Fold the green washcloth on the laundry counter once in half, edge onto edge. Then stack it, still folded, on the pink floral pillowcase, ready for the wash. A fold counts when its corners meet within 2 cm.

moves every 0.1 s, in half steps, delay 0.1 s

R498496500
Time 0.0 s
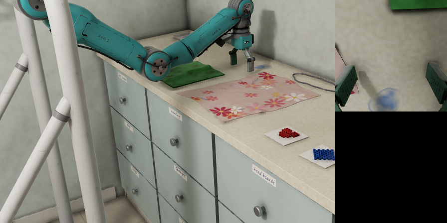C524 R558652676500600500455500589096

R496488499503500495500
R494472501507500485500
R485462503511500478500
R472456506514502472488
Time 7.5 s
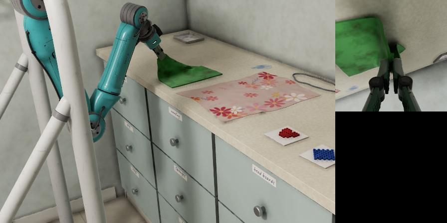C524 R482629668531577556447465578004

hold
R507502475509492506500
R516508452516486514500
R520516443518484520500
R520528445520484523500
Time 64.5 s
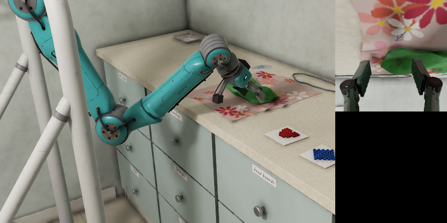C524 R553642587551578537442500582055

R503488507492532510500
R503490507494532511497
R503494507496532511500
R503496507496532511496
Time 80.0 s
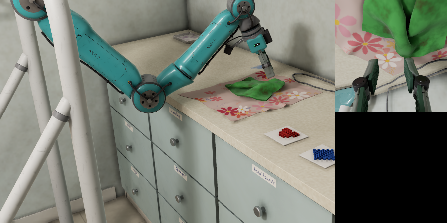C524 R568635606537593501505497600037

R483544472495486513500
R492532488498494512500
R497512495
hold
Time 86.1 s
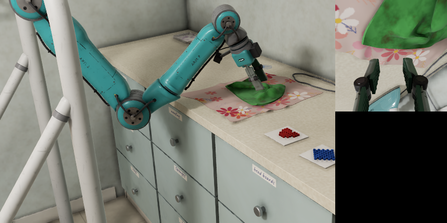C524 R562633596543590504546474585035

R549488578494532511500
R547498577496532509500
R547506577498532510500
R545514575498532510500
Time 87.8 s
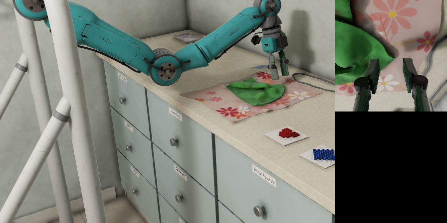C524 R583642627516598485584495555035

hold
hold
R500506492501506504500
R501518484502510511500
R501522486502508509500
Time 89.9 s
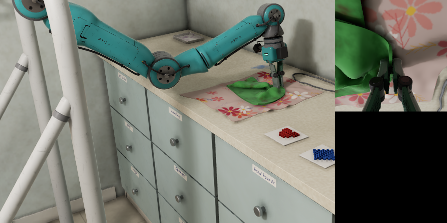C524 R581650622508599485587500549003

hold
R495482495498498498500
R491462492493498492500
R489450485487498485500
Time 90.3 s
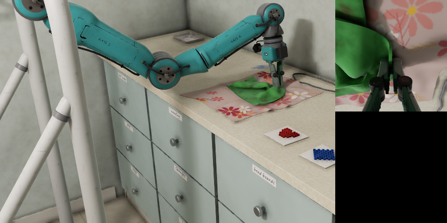C524 R580647622510598484587499549003

R486446481482496480500
R478446471486494479500
R471448465494492478500
R466456458502490480500
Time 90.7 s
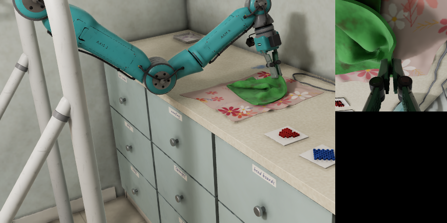C524 R576636616525594476584491553003

R465462454506490481500
R461472451512488484500
R457482450515488487500
R458496448521490490500
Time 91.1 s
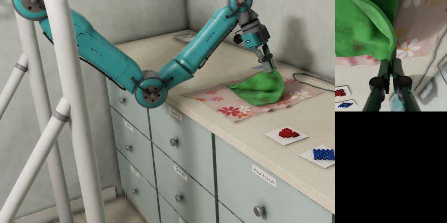C524 R568629606540590485577476559003

R459508451526490493500
R466518458524492495500
R472520468517494495500
R483512482
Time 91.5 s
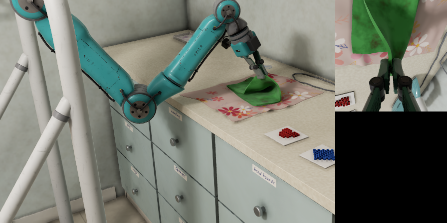C524 R560632597545589503572462559003

hold
hold
hold
hold
R490514488503498495500
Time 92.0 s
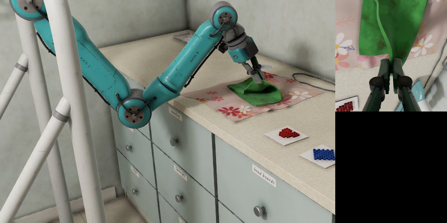C524 R559633595545589505571461558003

R482532478506496489500
R482542478506496489500
R485544483506496491500
R488542489504496493500
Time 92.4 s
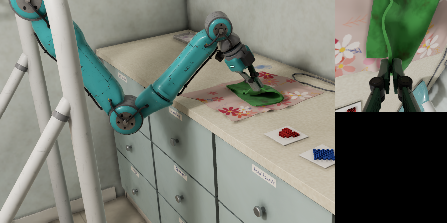C524 R556640591550586509567454558003

R491534494503498495500
R497518495
R498504498500500498500
hold
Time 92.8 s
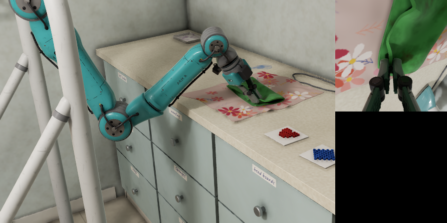C524 R555647590553584511565451558003

R498498502
hold
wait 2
R498496502
hold
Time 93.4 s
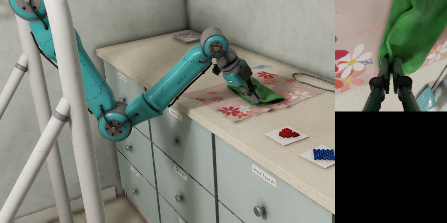C524 R555647590553584511565451558003

hold
R498498500
hold
R498498500500500500522
R498496500
R498492500500500500533
R496488499
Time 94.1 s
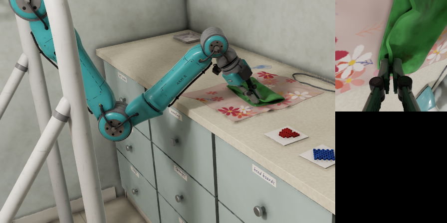C524 R555646590553584511565451558009

R492486498
R491482496
R491474496497500503500
R491462496493502513500
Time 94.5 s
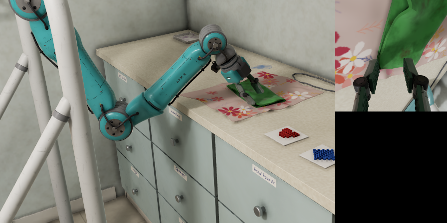C524 R554643589553584511565452558036

R490456498486506516500
R492458498478506510500
R496464501471506504500
R499468506467508501500
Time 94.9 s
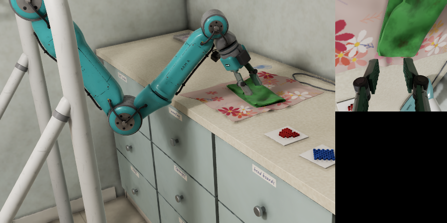C524 R552635589546589498571465562036

R497470514465508499500
R496472520466510497500
R497472526466512497500
R497472532465514499500
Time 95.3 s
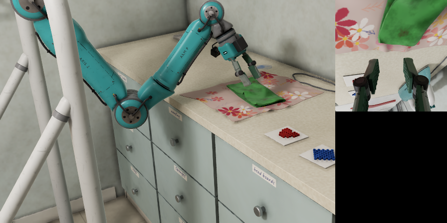C524 R552629592546584472575480563036

R496474536469514500500
R495480534476512499500
R497486522484508499500
hold
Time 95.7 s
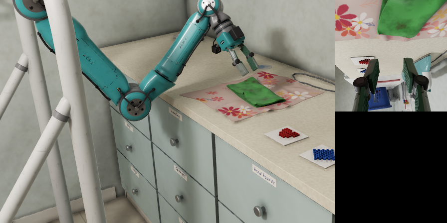C524 R552624600543576451581493559036

hold
hold
R497500505502490500500
R494500509503480503500
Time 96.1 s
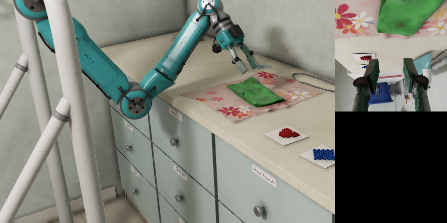C524 R552624601543575450580493559036

R494500511505474505500
R493502515507468506500
R492504517507464506500
R492504517505464505500
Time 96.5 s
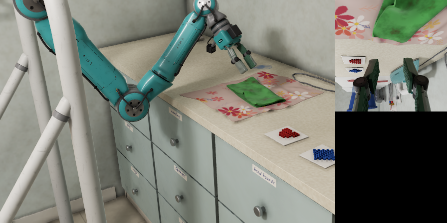C524 R551625604550579464566493575036

R492504517505466505500
R490506516505466505500
R490506516503464507500
R492506517503464507500
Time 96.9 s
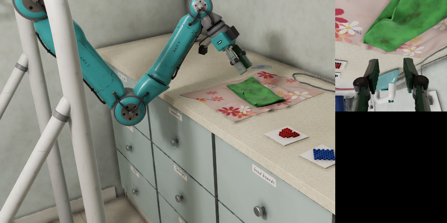C524 R549627608554582480544493590036

R492506517503464505500
R492506519501464504500
R492508519501464504500
R490508516501464504500
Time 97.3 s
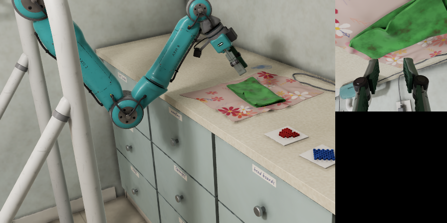C524 R548628612554584496517494598036

R490508516499464504500
R492508519499464504500
R492508519500464502500
R490508518500464502500
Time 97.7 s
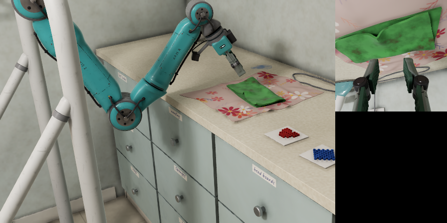C524 R546631616550586510490495599036

R492510521500464502500
R492512521500464502500
R492514519498464502500
R492514519498464502500
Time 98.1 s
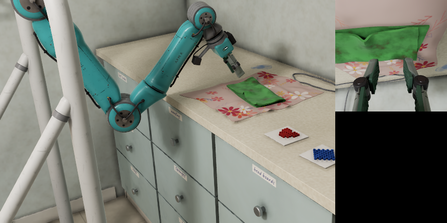C524 R545634620545587522463495593036

R492514521498464502500
R492514521498464500500
R493516521498464500500
R493516521498464500500
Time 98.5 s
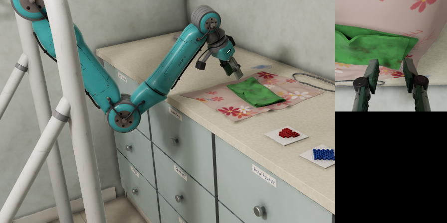C524 R543638625537587532438497579036

R493516521498464498500
R493516521498468498500
R494514517498474498500
R496508511500482498500
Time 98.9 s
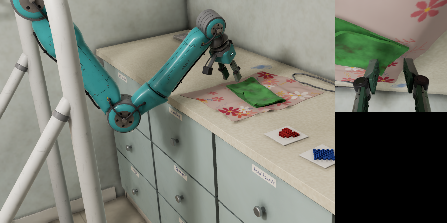C524 R542642630529588539420499560036

R497502503500490500500
hold
R498498500
hold
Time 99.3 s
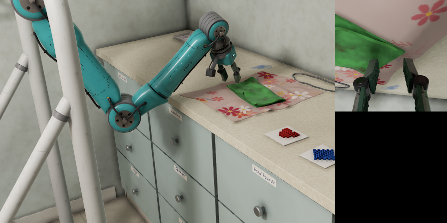C524 R542643631526588540416500555036

hold
R497504495498500500500
R495512493498500502500
R497518493495502503500
R497518495
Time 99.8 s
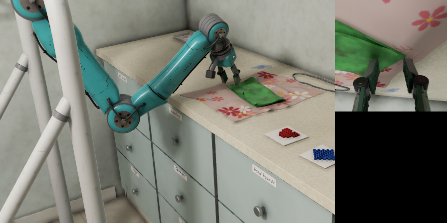C524 R542646630525589538417500555036

R496514499498500502500
R498510500498500502491
R500504498
R500500498500500500482
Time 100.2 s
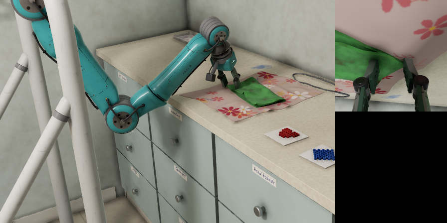C524 R542648630525590537417500556036

R503500497
R503500495500500500473
R505500495
R505500495500500502492
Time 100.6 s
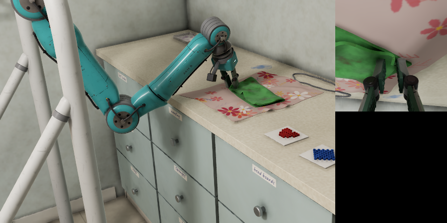C524 R543648629525590537417500556009

R506500493
R506500493500500500495
R505500495
R503500497
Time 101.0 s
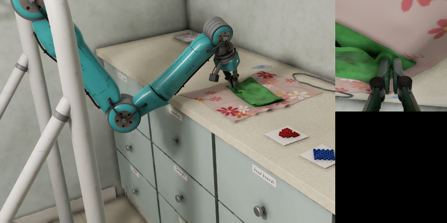C524 R544648628524590537417500556002

hold
R500498500
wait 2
R500480502499504496500
R502460509495508493500
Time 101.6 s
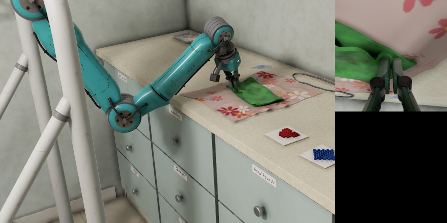C524 R545648628525590536417500556002

R505454515492514490500
R506460520489522485500
R505470524487522483500
R504480521489520485500
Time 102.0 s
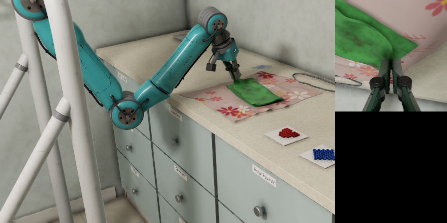C524 R546639631537589526425512566002

R501490513492512490500
R497496503497504497500
hold
R498496498
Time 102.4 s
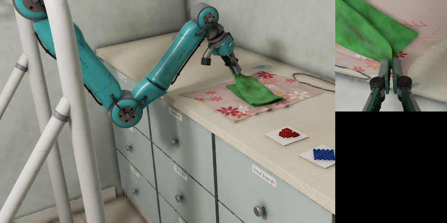C524 R546638634543588519431519570002

hold
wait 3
R500498498
hold
R498498500
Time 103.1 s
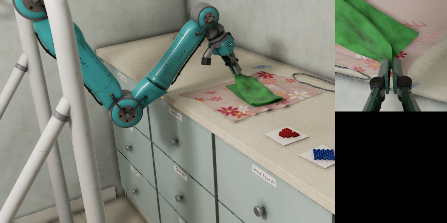C524 R547637633543588519431519570002

hold
R492502500497504497500
R483510503491510492500
R479520504488514489500
R479526504486514489500
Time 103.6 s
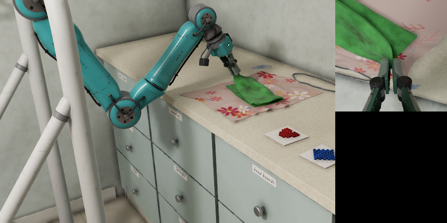C524 R544639634547587513435524572002

R485526503486512491500
R489526504487510493500
R493520503491508496500
R496508499494504499500
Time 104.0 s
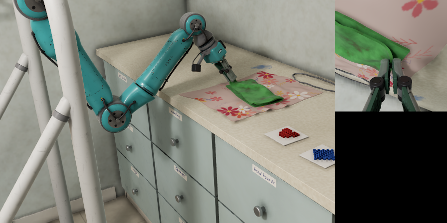C524 R542646635553585501443535575002

hold
hold
R494498499
R488500498500500500520
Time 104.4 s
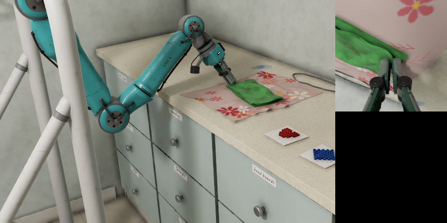C524 R541646635553585499444536575002

hold
R496496499500500500529
R496492501
R493488503500500500528
